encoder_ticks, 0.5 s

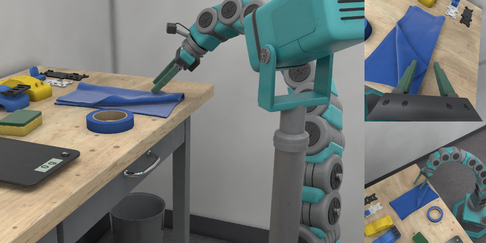R joints -28 2 14 13 -2 28 127, 579 160 938, 39 56 -73, 89 -43 15, 46. Torso joints 214. Camera -732 643 1325, 87 -37 -33, -39 -92 0
1725,2075,2210,2195,2021,2367,3491,46,214

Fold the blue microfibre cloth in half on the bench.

1729,2073,2212,2202,2018,2361,3488,46,214
